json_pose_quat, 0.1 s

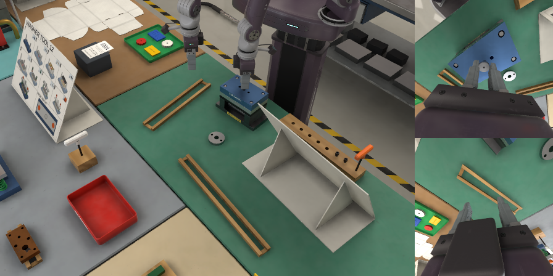R 396 -205 1031, 0 1 -100, 76 65 0, 60. L 355 6 1000, 0 0 -100, 81 58 0, 24. Base. Camera 1384 559 1974, -55 -39 -74, -57 82 0
{"right": {"position": [0.396, -0.205, 1.031], "rotation": [0.000, -0.416, -0.909, -0.003], "gripper": 0.060}, "left": {"position": [0.355, 0.006, 1.000], "rotation": [0.002, 0.457, 0.889, 0.001], "gripper": 0.024}, "base": [0.000, 0.000, 0.000]}

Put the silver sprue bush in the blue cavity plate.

{"right": {"rotation": [0.000, -0.416, -0.909, -0.002]}, "left": {"position": [0.355, 0.006, 0.995], "gripper": 0.000}}
